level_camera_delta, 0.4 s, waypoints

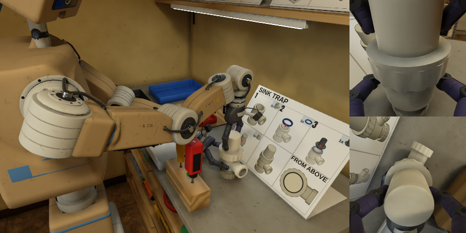R 192 483 719, 0 100 0, -62 0 -79, 52, tips 0 -34 145, 0 35 146. L 196 564 718, 77 26 -59, -61 0 -79, 61, tips 0 42 146, 0 -36 146. Base. Camera 624, -1 47 88, 100 1 0

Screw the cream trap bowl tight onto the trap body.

R500503499499500500507t500496500i500504500 L500500501500500500485t500467492i500546482 B500500500
